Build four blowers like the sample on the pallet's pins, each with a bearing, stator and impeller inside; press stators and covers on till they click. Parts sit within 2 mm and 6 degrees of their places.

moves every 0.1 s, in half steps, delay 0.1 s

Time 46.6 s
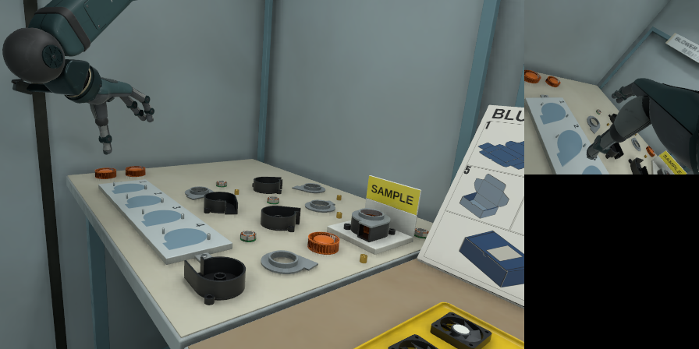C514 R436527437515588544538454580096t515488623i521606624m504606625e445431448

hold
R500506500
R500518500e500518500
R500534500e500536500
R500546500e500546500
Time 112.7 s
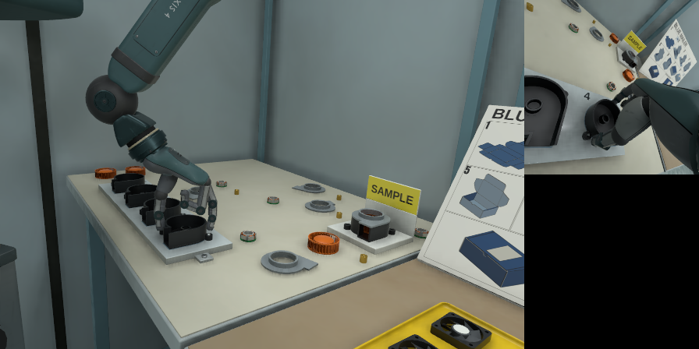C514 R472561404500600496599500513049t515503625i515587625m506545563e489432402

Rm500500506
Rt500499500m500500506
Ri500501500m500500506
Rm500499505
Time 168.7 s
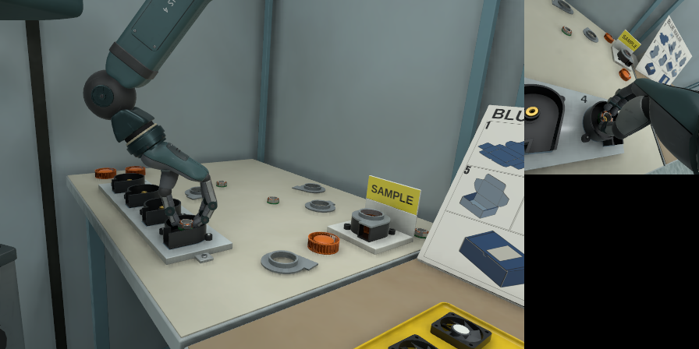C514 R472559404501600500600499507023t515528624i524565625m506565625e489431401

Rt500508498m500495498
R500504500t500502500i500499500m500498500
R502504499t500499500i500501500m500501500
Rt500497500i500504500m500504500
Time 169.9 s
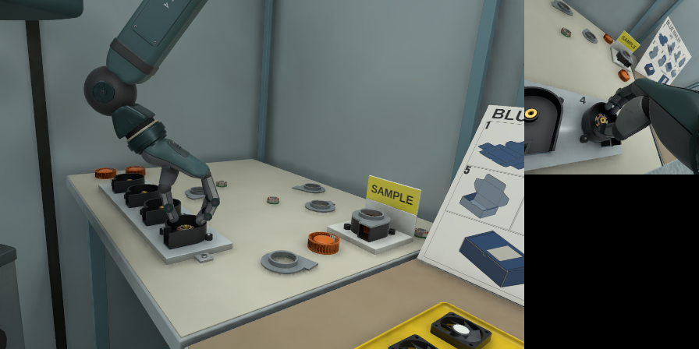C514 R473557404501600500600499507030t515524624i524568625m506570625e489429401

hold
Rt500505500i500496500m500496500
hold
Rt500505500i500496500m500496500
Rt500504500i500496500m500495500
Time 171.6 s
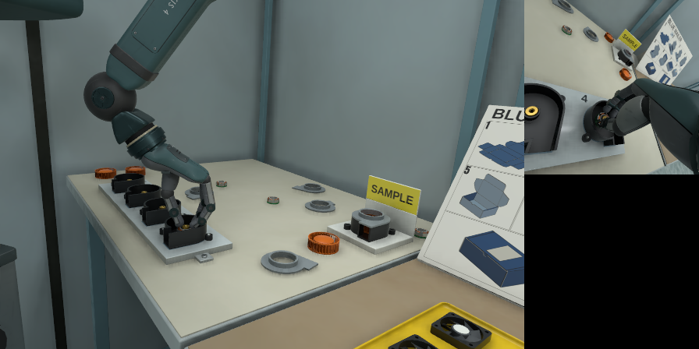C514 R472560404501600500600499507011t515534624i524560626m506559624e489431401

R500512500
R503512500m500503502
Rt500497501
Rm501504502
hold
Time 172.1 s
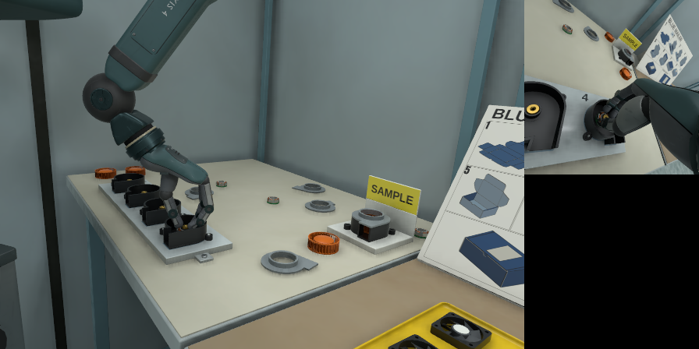C514 R472560404501600500600499507010t515535624i524561626m506558624e489432401

R501504502t500491501i500504500m501511502
R502490503t499489502m500512502
R513470518500494500500t500493501i500504500m500513502
R526454540500486500500t500500499m500507501
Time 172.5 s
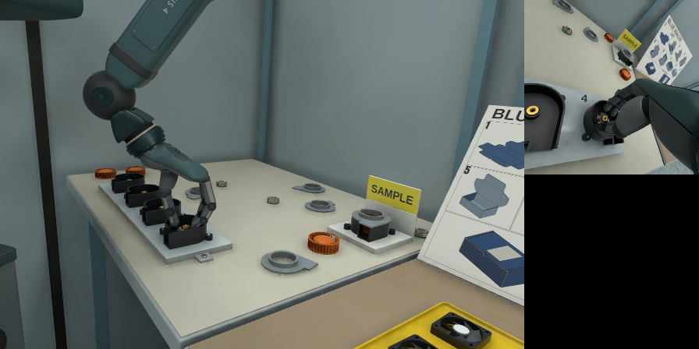C514 R473558404501600500600499508025t515526625i524564626m507567626e489431401

R540460562500478500500t500502499m500498499
R550480580500474500500m500495499
R554494589500474500500t500501500
R555498591501476502500
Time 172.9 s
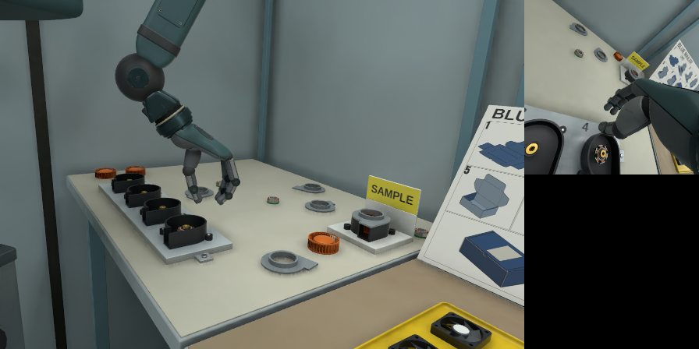C514 R482552418501600500597500524024t515527624i524566626m507567625e486418413

R555498591501478502500
R555498591500480500500
R556498592502482499500
R555500591502484499500
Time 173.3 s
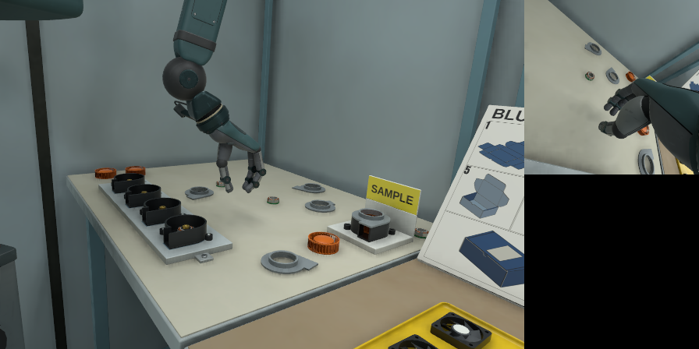C514 R494552438500600499592500540023t515528624i524566626m507566625e481412426

R555500591502486499500
R555502591500488500500
R549510583500490500500
R540524570500492500500
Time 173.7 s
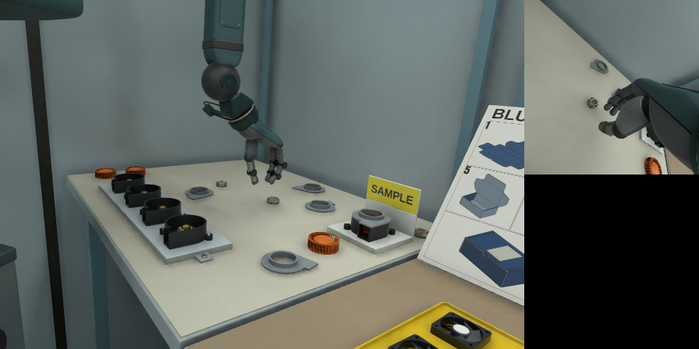C514 R507552457500600500587500549023t515528624i524566626m507566625e477411435

R529528551502494499500
R518522532502496499500
R509514516
hold
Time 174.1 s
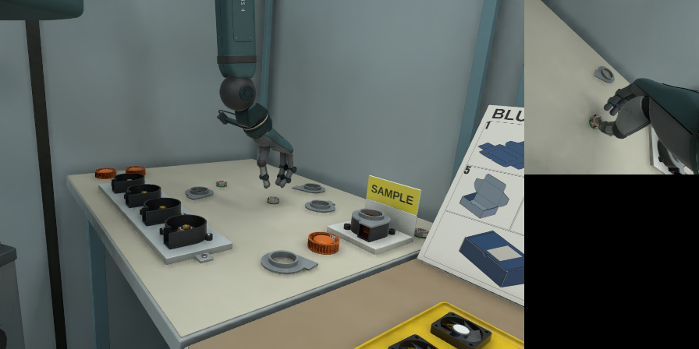C514 R512557466500600500585500552023t515528624i524566626m507566625e476418439

hold
hold
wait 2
R499508498t500490500i500510500m500510500
R499518498
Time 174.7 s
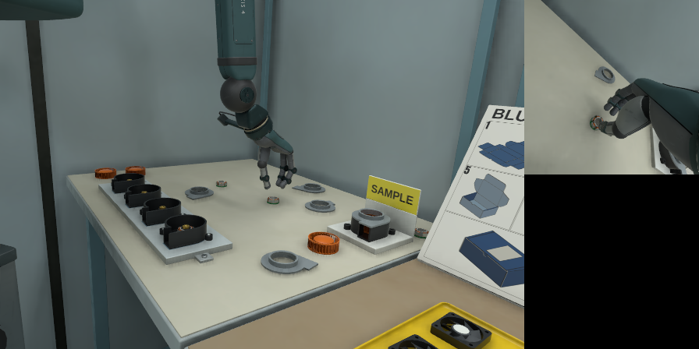C514 R513558467500600500585500552023t515528624i524566626m507566625e476419439

R499530498
R502534499
R502528499
R500518500
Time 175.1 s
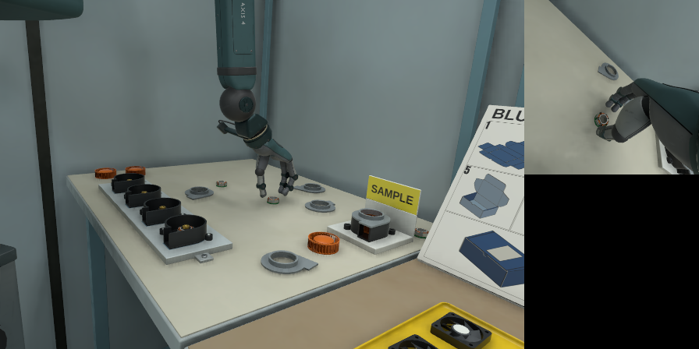C514 R512563466500600500585500552042t515519624i524575626m507576625e476424440

hold
R500502500
hold
hold
hold
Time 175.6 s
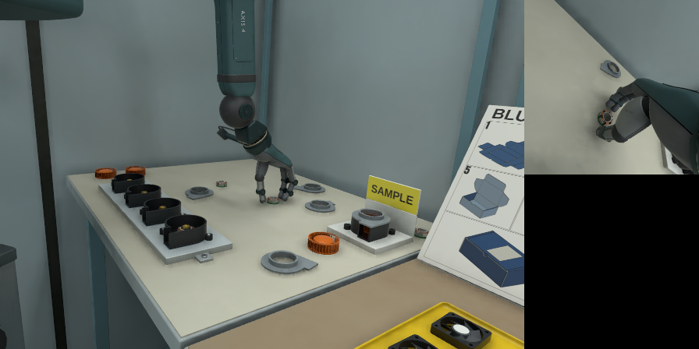C514 R513566466500600500585500552043t515518624i524576626m507576625e477427440

Rt500506500i500494500m500495500
hold
Ri500494500m500495500
Rt500504500i500494500m500495500
Rt500504500i500494500m500495500
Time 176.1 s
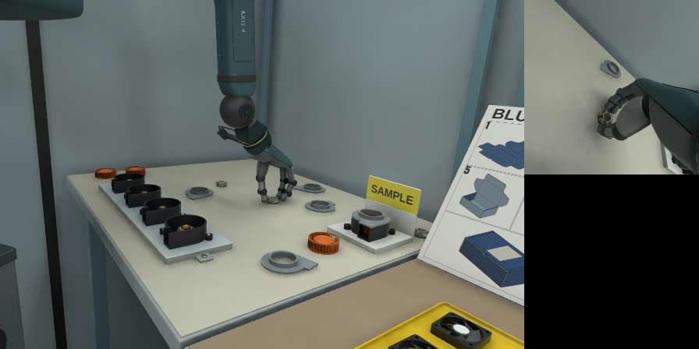C514 R513566466500600500585500552031t515524624i524569626m507570625e477427440

Rt500504500i500494500m500495500
Rt500499500i500498500m500495500
Rt500499500m500494500
Rt500505499i499496499m500499499
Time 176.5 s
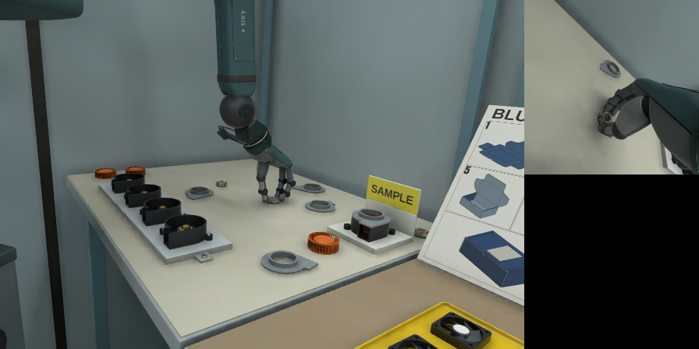C514 R513566466500600500585500552025t515525625i524565626m507565626e477427440

Rt501511498i499494499m500499499
Ri499495499
Rm499497499
Ri499494498
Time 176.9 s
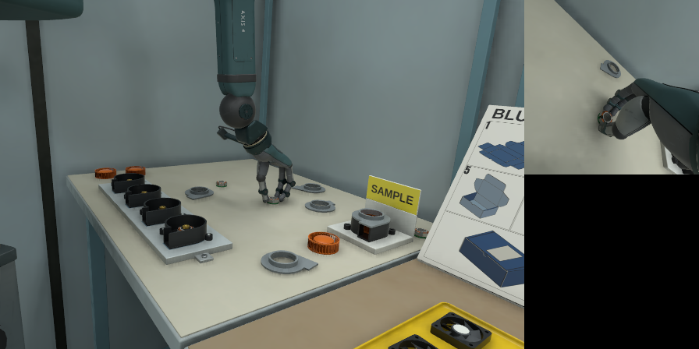C514 R512566466500600500585500552023t515526624i524564626m507565626e477427440

hold
hold
R500484500t501510498
R497468500
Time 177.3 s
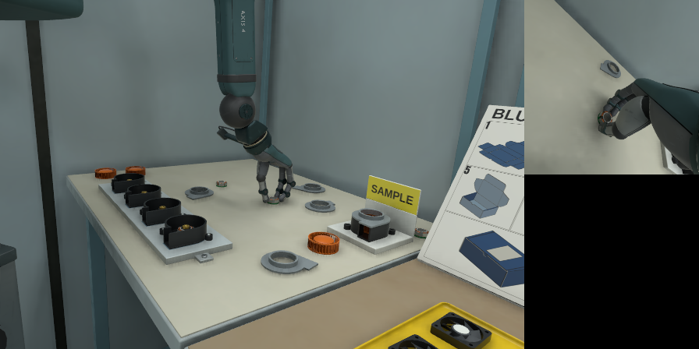C514 R512566466500600500585500552023t515526625i524563626m506565625e477427440

R485450496500498500500
R467440492m500496498
R441452486500496500500t501511497i499494498
R417472481500492500500t502512497i499493498
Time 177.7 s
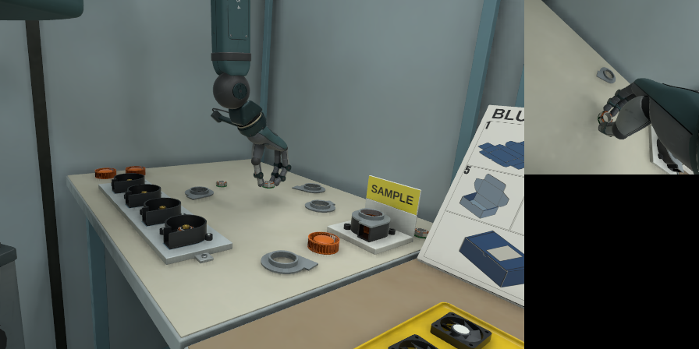C514 R507554465501600501585499553023t515526625i524563626m506564625e475416440

R404488480498490501500
R402498480498490501500
R400502478500490500500
R400502478501490502500
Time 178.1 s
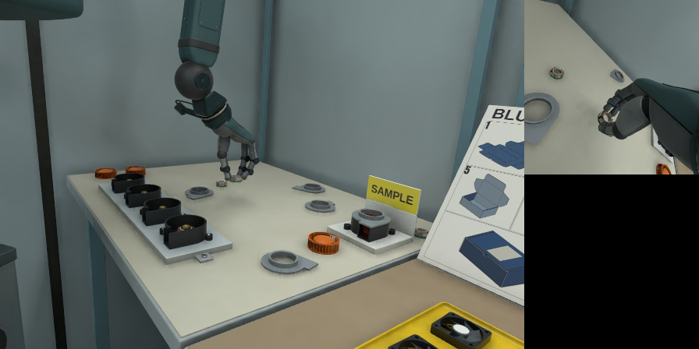C514 R487552460501600500580499559022t515527624i524563626m506565625e471411443

R399502479500488503500
R399502479498486501500
R399502479500484500500
R399502479500482500500
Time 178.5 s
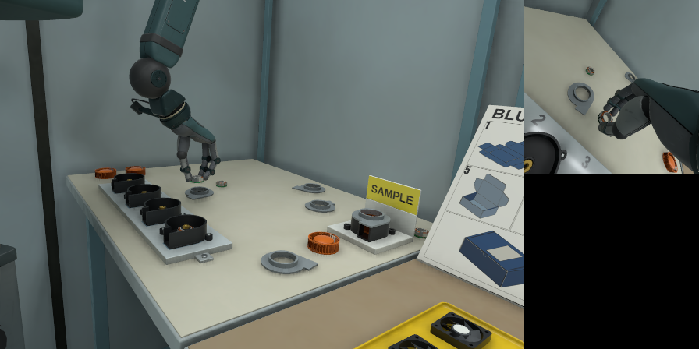C514 R465552455500600500574500567022t515527624i524563626m506565625e467415450

R402502480500480500500
R407502480500480500500
R426510486501482502500
R447518491501486502500
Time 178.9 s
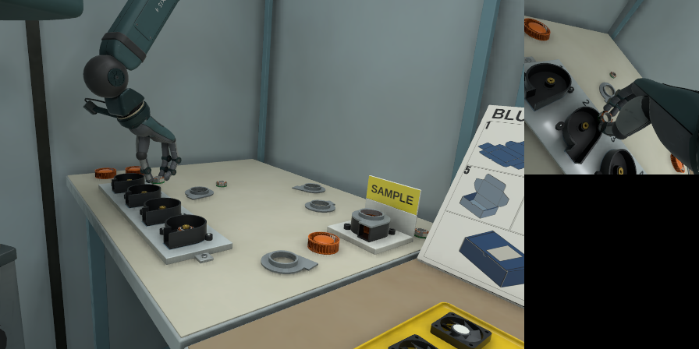C514 R445553450501600500564499577022t515527624i524563626m506565625e459423459

R471522494
R489522498
R498514501
hold
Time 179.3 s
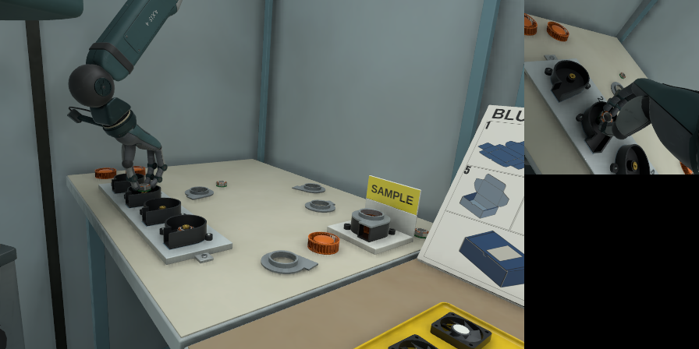C514 R440557449500600501560499580022t515527624i524563626m506565625e455431463

hold
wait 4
R501504502
R501508502500498500500
R501508502
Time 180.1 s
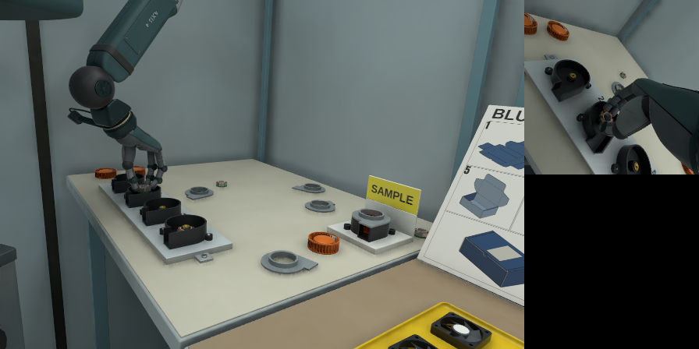C514 R440558450500600501560499580022t515527624i524563626m506565625e455432464

R501508502
R500506500500500500500
hold
hold
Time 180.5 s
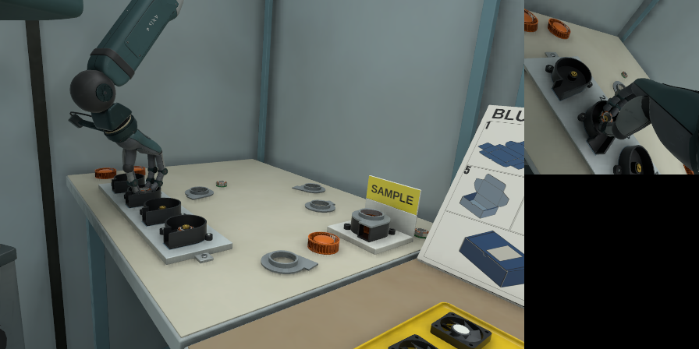C514 R440559450500600500560499580022t515527624i524563626m506564625e455433464

Rt500509498i499495498m500497499
Rt500503500i500498500m500499500
Rt500499500i500501500m500501500
Rt500497500i500503500m500503500
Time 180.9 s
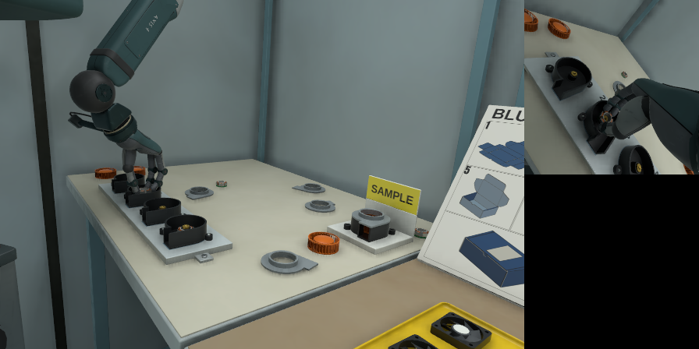C514 R440559450500600501560499580023t515526625i524564626m506564625e455433464

Ri500504500m500504500
hold
Rt500499500i500501500
Rm500504501
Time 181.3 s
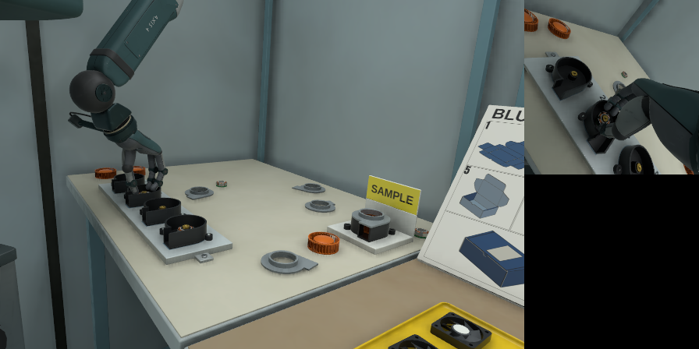C514 R440559450500600501560499580028t515524625i524567626m506565624e455433464

Rt500498500m500505501
hold
R501498502m500506502
R501496502t501498500
R500494500
R500492500m500504501
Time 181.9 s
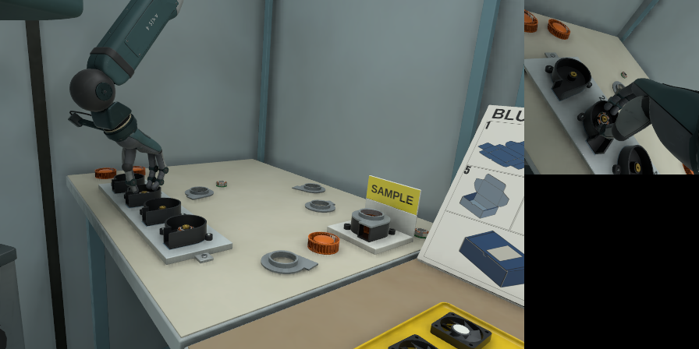C514 R440558450500600500560499580031t515523624i524567626m506569625e455433464

R500492500
Rt500502500i500502500m500499500
R500498500m500498499
Rm500497499
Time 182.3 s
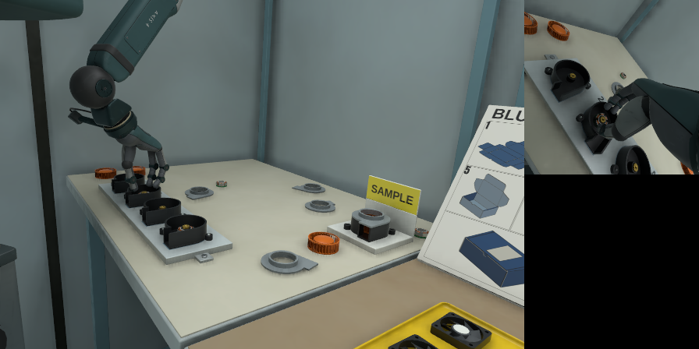C514 R440557450500600500560499580032t516523624i524568626m506571626e455431464

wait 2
Rt500505500i500494500m500496500
Rm500496500
Rt499505500i500493499m500496500
Rt499504500m500495500
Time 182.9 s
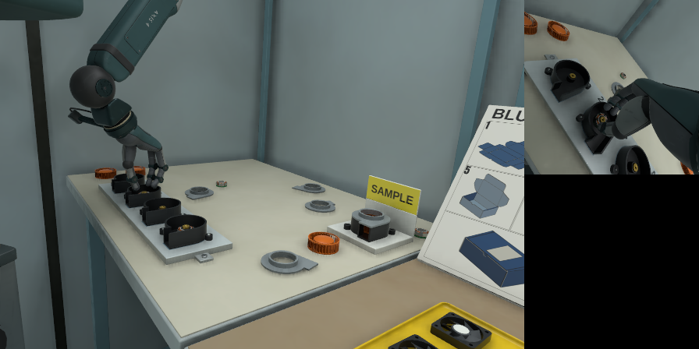C514 R440557450500600500560499580023t516527624i524565626m506566625e455431464

Rt500504500
Rt500503499i499498500m500499500
Rt501514495i498492498m500494497
Rt500506499i499498500m500497499
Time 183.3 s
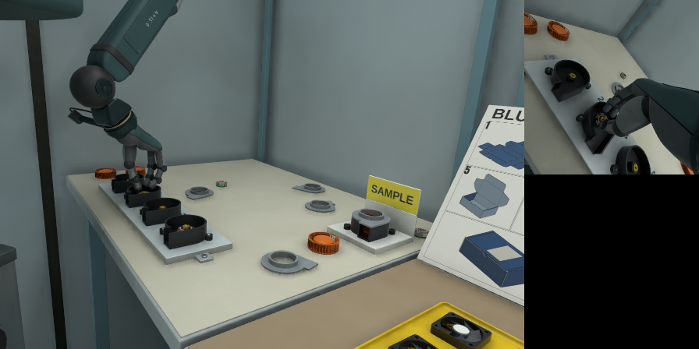C514 R440557450500600500560499580014t515532624i524561625m506562625e455431464

Rt501513496i499496498m500494498
Rt500492502i501504501m500503501
Rt499492503m500503502
Rt499491503
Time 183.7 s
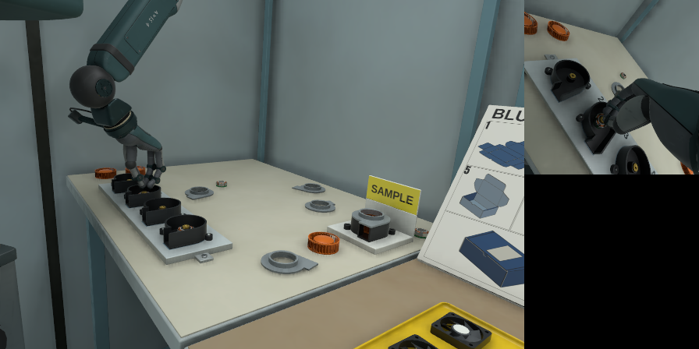C514 R440557450500600500560499580000t516542621i523557624m506557623e455431464

R500502500
R500506500
R500510500
R500514500
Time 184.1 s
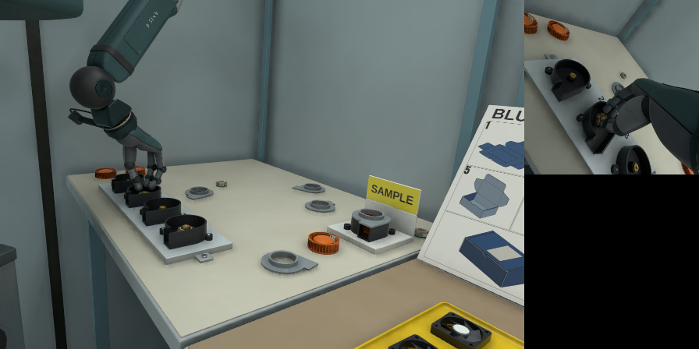C514 R440558450500600500560500580012t515533624i524560625m506560625e455432464

R500516500
R500514500
R500512500
Rm501503501
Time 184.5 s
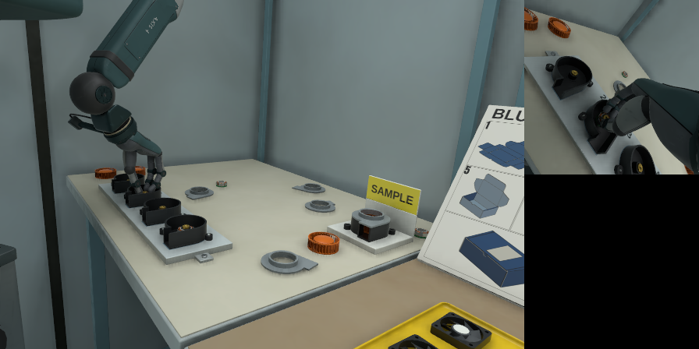C514 R440560450501600501560499580011t515534624i524560625m506558624e455434464

Rm501503502
R500510500m501504502
hold
R500502500t500493501i500506501m500511503
R501488502t499492501i500507501m500512503
R510470515t499491500m500513502
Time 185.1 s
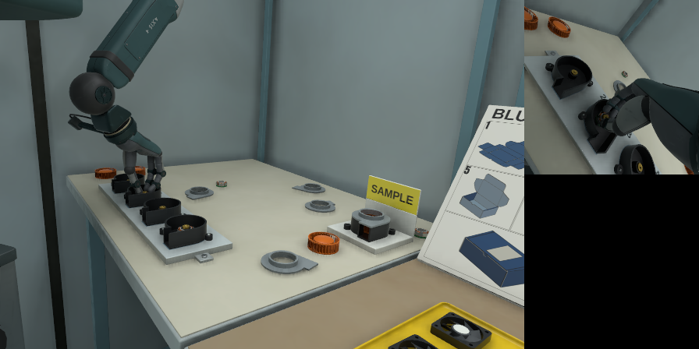C514 R440560449501600500560499580013t515533624i524562625m507559624e455434463

R527456535t500498500i500501500m500506501
R544460555t500501500m500499500
R555478569498502501500m500495499
R562492576
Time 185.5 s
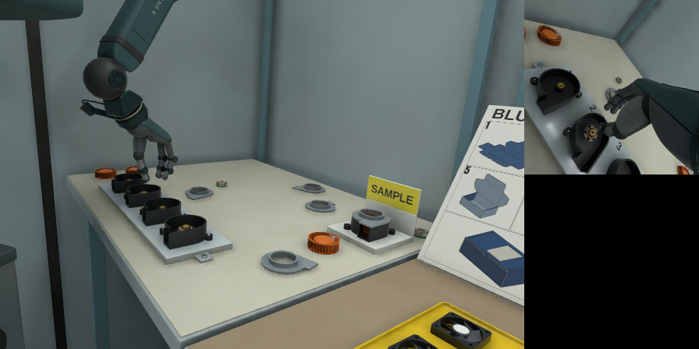C514 R445552456501600500560499580027t515527625i524566626m507570626e455421463

R564498579
R564498579
R564498579
R564500579502502499500
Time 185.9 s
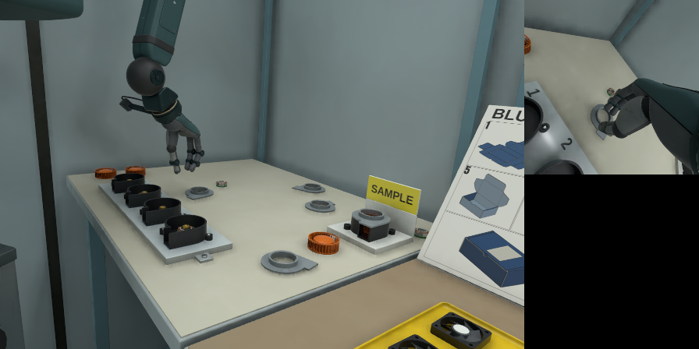C514 R459552473500600500560500580024t515528625i524566626m507566625e454412461

R564502579
R558510571
R548524559
R532528541
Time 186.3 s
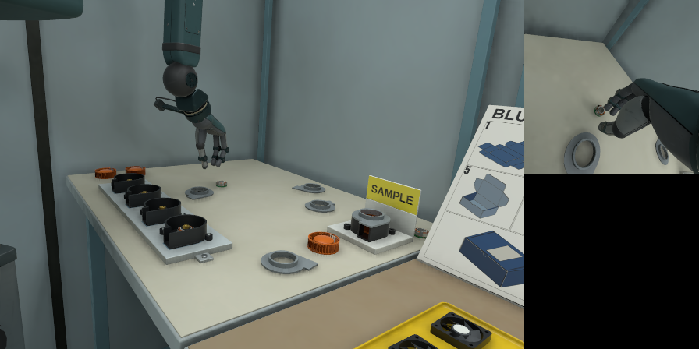C514 R473553490500600500561500579024t515528625i524566626m507566625e455412461

R520522525
R511514512
hold
R500502500
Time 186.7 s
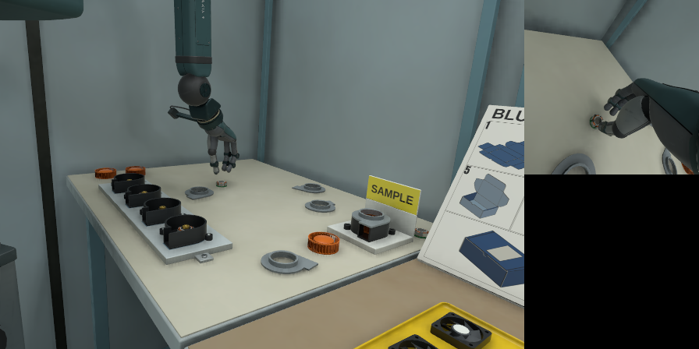C514 R478558497500600500561500579024t515528625i524566626m507566625e455418462

hold
hold
hold
R500508500t500490500i500509500m500510500
R500518500
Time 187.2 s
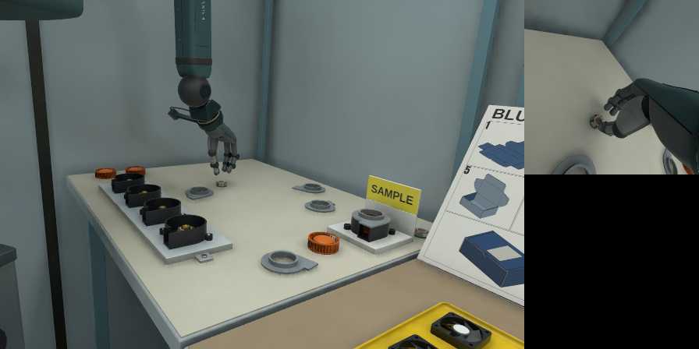C514 R478558497500600500561500579024t515527625i524566626m507566625e456418462

R501526502
R500532500
R500528500
R500518500
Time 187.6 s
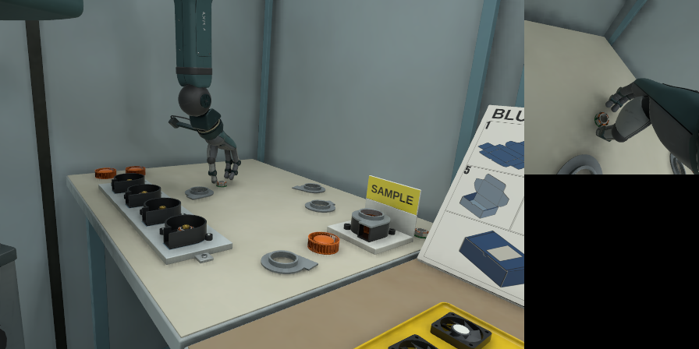C514 R478564497500600500561500579043t515518625i524575626m507576625e456424462

R500508500
hold
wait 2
Rt500507500i500493500m500495500
hold
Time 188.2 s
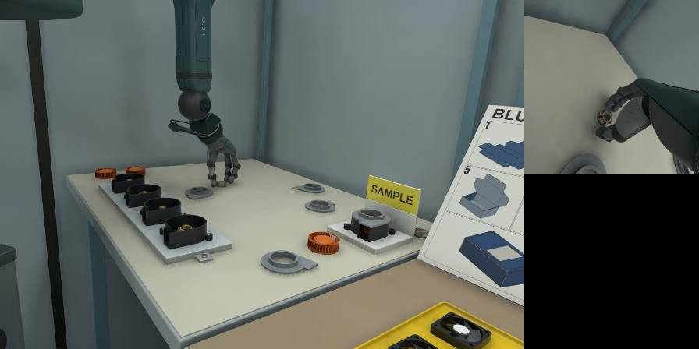C514 R478566497500600500561499579043t515518625i524575626m507576625e456426462

Rt500507500i500493500m500494500
Rt500506500i500493500m500494500
Rt500505500i500493500m500494500
Rt500501500i500498500m500494500
